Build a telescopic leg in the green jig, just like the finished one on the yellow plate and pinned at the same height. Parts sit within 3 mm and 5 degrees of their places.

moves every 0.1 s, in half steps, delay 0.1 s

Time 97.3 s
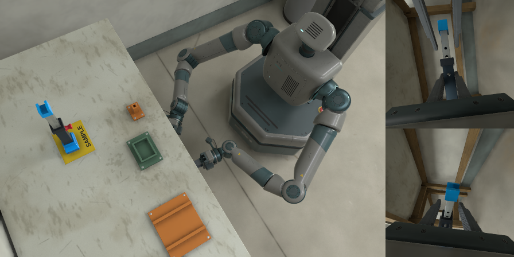C566 R489887380474506404505600505056e520902528 L504887359410507458505600505030e631871337

R525492596e544532580
R527492600501498498500e547530583
R519494591505498491500 L506494500502504504500
R510492577509496484500 L511490502505508507500
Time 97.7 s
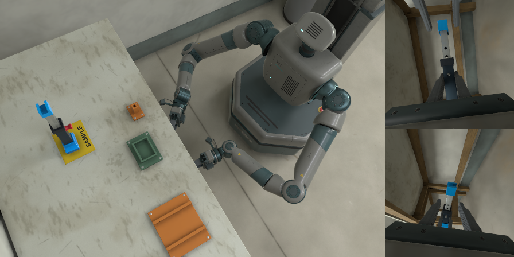C566 R494886397474507404506600506056e527907543 L504887360410507458505600505030e632871337

R500490561511494478500 L523488501511516512500
R494490550512494474500 L529486504517524517500
R493490542512494474500 L536484502520528520500
R492490540514494475500 L538482501521530521500
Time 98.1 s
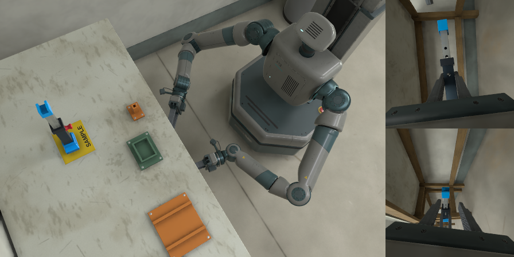C566 R493885408479517404520597513056e522896553 L508885360405503468499599513030e643872333

R492490540514494475500 L540482503524530521500
R493490542514494475500 L540482503524530521500
R494492540514494475500 L540482506526532519500e578528496
R497490537514494475500 L540482506527532518500e574532503
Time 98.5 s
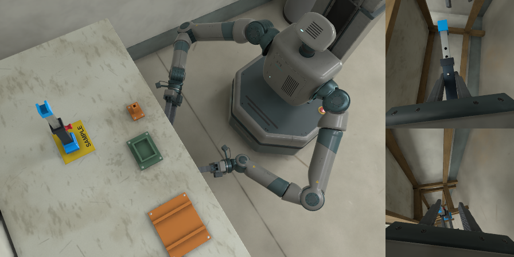C566 R492884415486528405535591522056e517884561 L514883360401494487490595529030e658877330

R500488534514492475500 L540482508527532515500e570540511
R504490530515494473500 L539482510528530514500e565552519
R506488524514494475500 L536484513528528511500e557564528
R510486519512494476500 L532484512526528509500e549582545
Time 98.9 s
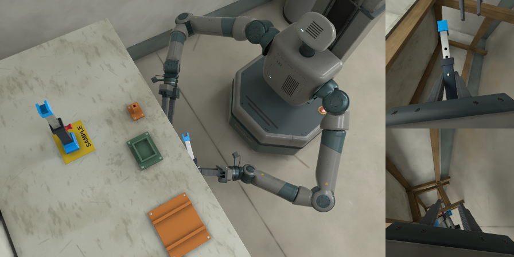C566 R492882421495538408548582531056e514875564 L521880362401486505490588547030e670885333

R510488516510494479500 L525484514523524507500e536610571
R511490512509496484500 L521490510519518503500e523628596
R512492508508496488500 L519492506517514502500e509626606
R512490505506498490500 L518492500514512502500e501600594
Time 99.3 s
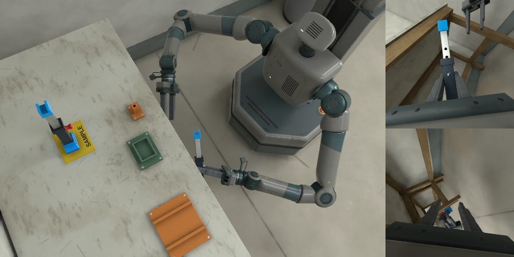C566 R493881424502544410557573537056e512871564 L526879365403482518496580560030e675904347

R515490505506496487500 L520488507517514504500
R519486503510496482500 L524482515523520504500
R527484502511494478504 L527480521527526502500
R533482499514494475500 L530476523531530501500
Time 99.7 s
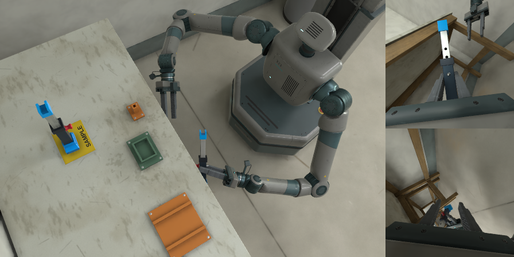C566 R496879425509548413562566542056e510870562 L530878366406479526503572569030e675915357

R536480495514494475497 L529478525530532499500
R542478488514494475500 L526480528531532498500
R547478485514494475500 L525482529531532495500
R554478481515494473500 L525480532531532492500
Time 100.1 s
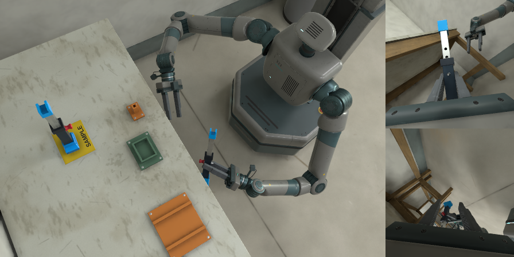C566 R503876423520553417570551550057e507868556 L535875371412474540519558579030e674916359

R557476478515494473500 L524480534529532491500
R558476473514494475500 L524482534528532490500
R557474470512494474505 L522484535528532490500
R560474467512494474500 L523482538526532488500
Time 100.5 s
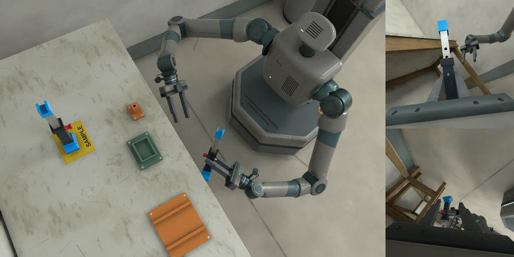C566 R513872419532555423575534556057e504868546 L539872377420471552538541583030e674914357

R562472469512494474500 L521482540526532485500
R563472470514494475497 L520482541524532484500
R563472470514494475500 L518482540526532483500
R564474468514494475500 L517482538524532484500e484492491
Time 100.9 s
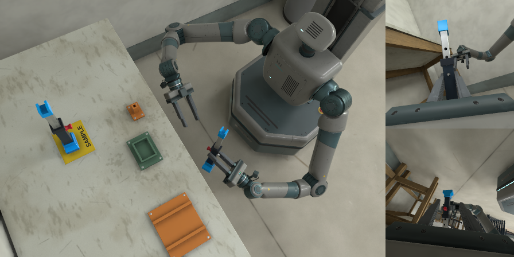C566 R522868414543555428577519560059e501867538 L542870383427469561556525579030e673912355

R564480466512494476500 L518482537523530483500e484494494
R561494463509496484500 L514484533520526486500e485494495
R555510461505498488500 L510486528515520489500e487494494
R547524458502500494504 L509490521512516492500
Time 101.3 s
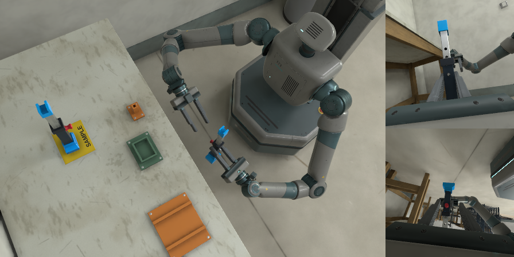C566 R535865407553554435577502564059e500868525 L546867390437466570573505569030e670910353

R538530459 L505492512507510495500
R529526467
R520518477
R509508489499500502504 L502496501
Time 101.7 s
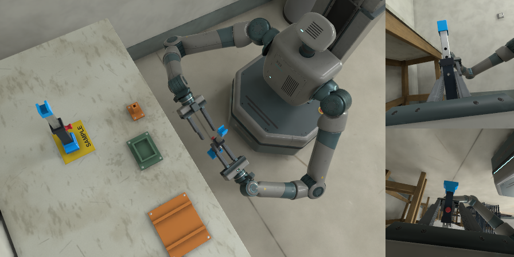C566 R541870400554553435577500564059e501872519 L546867392440465572577500564030e669910352

R505504497500500500504
hold
R500498500500500500497
hold
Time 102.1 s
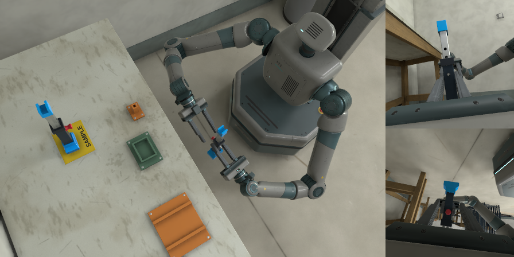C566 R542871399554553435577500564063e501872519 L547867392440465572577500564030e669910352

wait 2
R502498501
hold
L500498503
hold
R502498501
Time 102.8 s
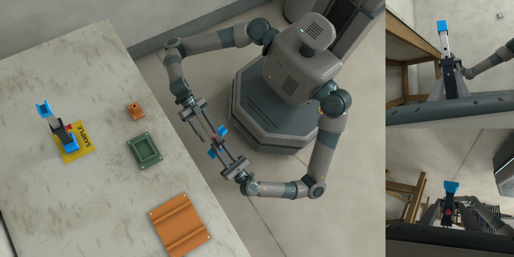C566 R542871399554553435577500564060e501872519 L547867392440465572577500564030e669910353

hold
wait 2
R509506489
R518514476
R530522462
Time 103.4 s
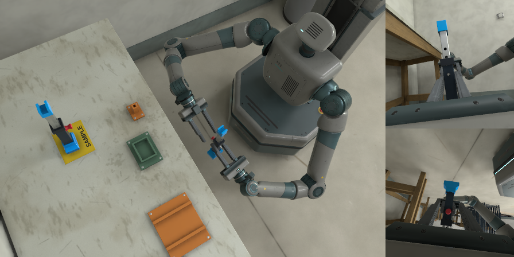C566 R543872398554553435577500564060e502873517 L547867393440465572577500564030e669910353

R534524458498502499500
R535526459
R531526464
R527520468
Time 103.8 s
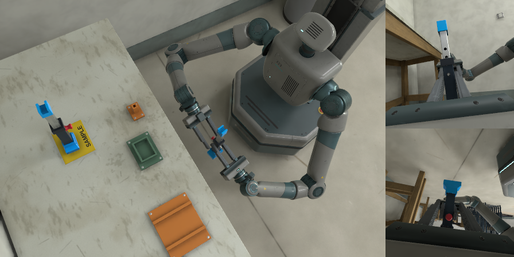C566 R548877390554553435577499564060e503877510 L547867393440465572577500564030e669910353

R521516476
R515510486
hold
hold
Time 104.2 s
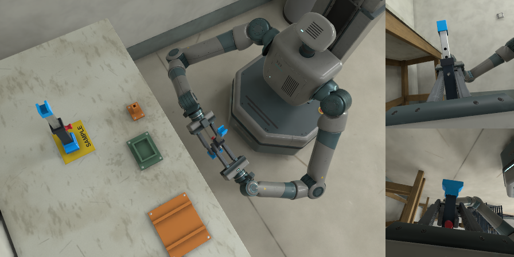C566 R552880386554553434577500564060e505878507 L547867393440465572577500564030e669910353

hold
R500498500500500500460
R500498500500500500460
R503498500500500500460
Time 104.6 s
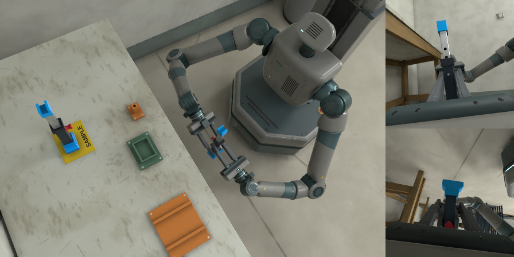C566 R552880386554553434577500564042e505878507 L547867393440465572577500564030e669910353

R501496498500500500470
hold
hold
R502498501
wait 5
L502498501500500500540
L502498501500500500540
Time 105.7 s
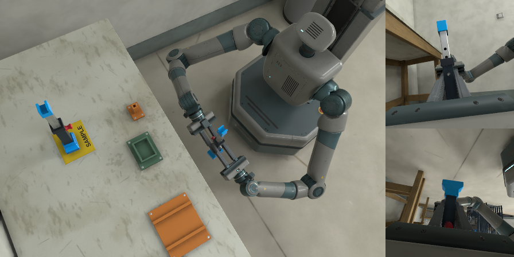C566 R552880386554553435577499564030e505878507 L547867393440465572577500564030e669910353

R501496498 L502498501500500500534
hold
hold
hold
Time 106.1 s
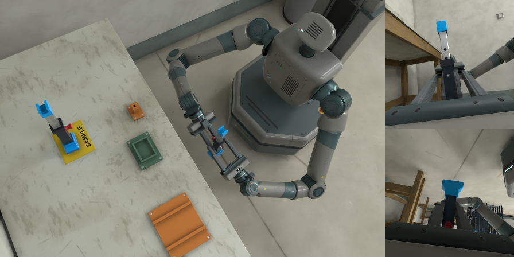C566 R552880386554553435577499564030e505878507 L547867393440465572577500564075e669910353

hold
L500500500
L504502495
L512506486
L524512473
L535516459
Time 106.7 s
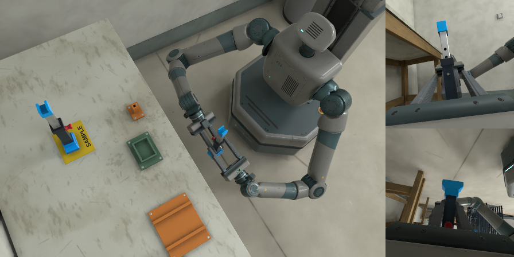C566 R552880386554553435577499564030e505878507 L548868390440465572577500564075e671910352

L545514449500500500506
L550506443
L551498441500500500512
L550494445
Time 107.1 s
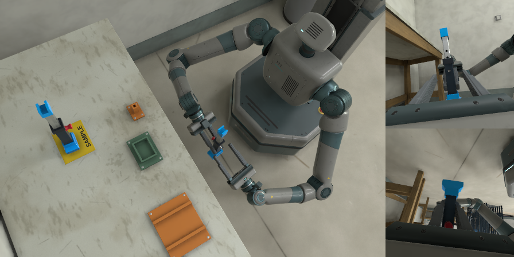C566 R552880386554553435577499564030e505878507 L557870380439466572576500564087e679908350

L541490456502500501503
L530492468
L519494482
L509496492
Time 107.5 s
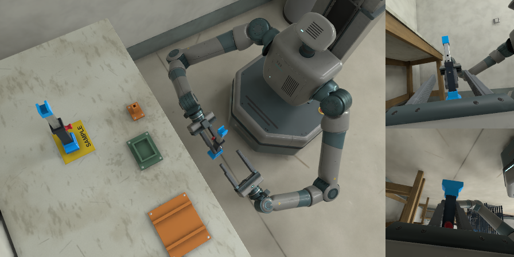C566 R552880386554553435577499564030e505878507 L563869373439465571576499565090e684906348

Le496504505
hold
hold
hold
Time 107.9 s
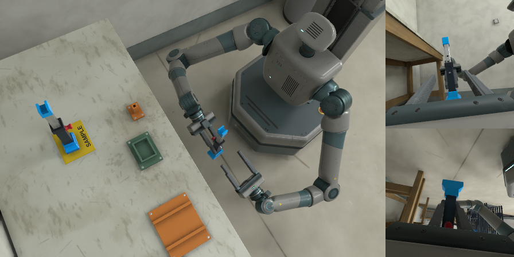C566 R552880386554553435577499564030e505878507 L563869373440465571577499564090e684906349

R500494503 L500496500
R500488503e497488500 L500492500
R500482503e497482500 L502484501e497486500
R500474500e500474500 L502476501e497478500
R500468500e500470500 L502470501e497470500
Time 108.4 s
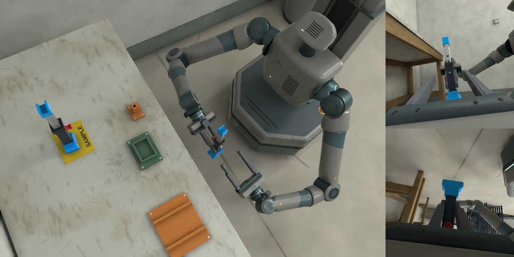C566 R552878386554553435577499564030e504875507 L563867373440465571577499564090e684904349

R499458502e500464500 L500464500e497464500
R500450503e500456500 L502456501e497458500
R500442503e498452499 L502448501e496452499
R500438503e498448496 L500440503e497448497
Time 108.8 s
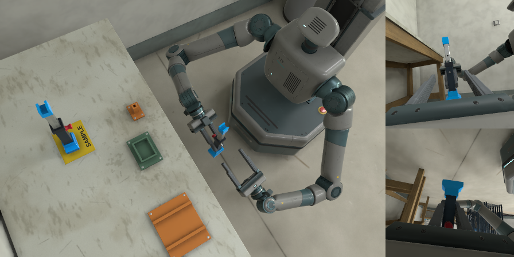C566 R552870386554553435577499564030e504868507 L563859373440465572577499564090e684897349

R499438502e498448496 L499440502e495448496
R502440501e500448497 L502442501e497450497
R502446501e500450497 L502448501e497452500
R502448501e501452498 L502450501e497452500
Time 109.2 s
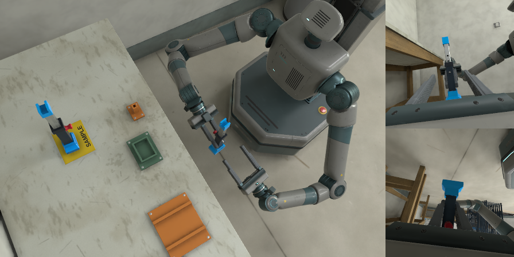C566 R552861386554553435577499564030e504861507 L563850373440465571577499564090e684890348

R499448502e501452498 L502450501e497452500
R499446502e501452498 L502448501e497452500
R500444503e501452498 L502448501e496450499
R502444501e501450498 L500446503e496450499
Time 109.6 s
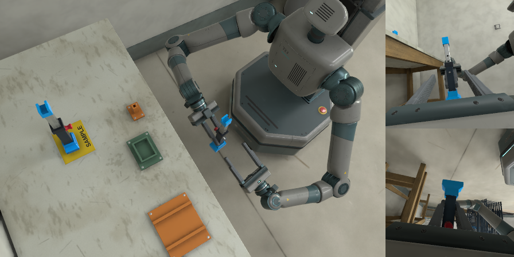C566 R552851386554553435577499564030e504849507 L563840373440465571577499564090e684879348

R502446501e500450500 L500448503e496450499
R502448501e500452500 L502450501e496452502
R499446502e500452500 L500450500e496452502
R499446502e501452498 L500450500e496452502
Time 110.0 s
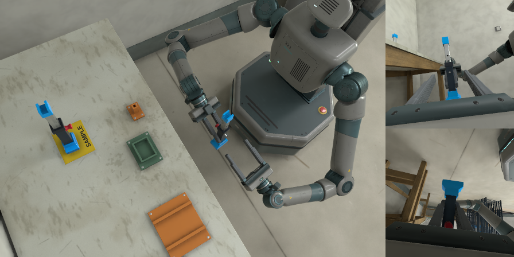C566 R552842386554553435577499564030e504840507 L563831373440465571577499564090e684870348

R500444503e501450498 L500446503e496450499
R502446501e501450498 L502448501e496450499
R502446501e500450500 L502448501e497450500
R500448503e500452500 L502450501e497450500
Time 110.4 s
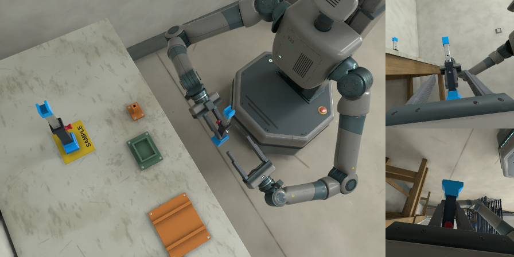C566 R552833386554553435577499564030e504831507 L563822373440465572577499564090e684860348

R500448503e500452500 L502450501e497452500
R500448503e501454498 L500450503e497452500
R502444501e500452497 L502448501e496452499
R502448501e501454498 L502450501e494454500
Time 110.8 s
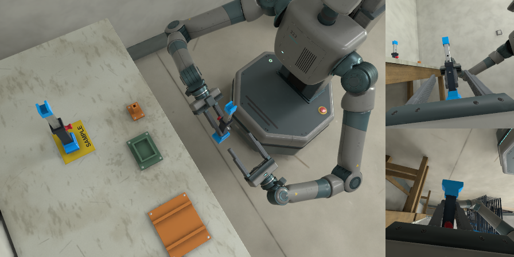C566 R552824386554553435577499564030e504823507 L563813373440465571577499564090e684852348

R500446503e501452498 L502448501e496452499
R500448503e501452498 L500450503e494452500
R499448502e501452498 L500450503e496452502
R502448501e501452498 L502450501e496450502
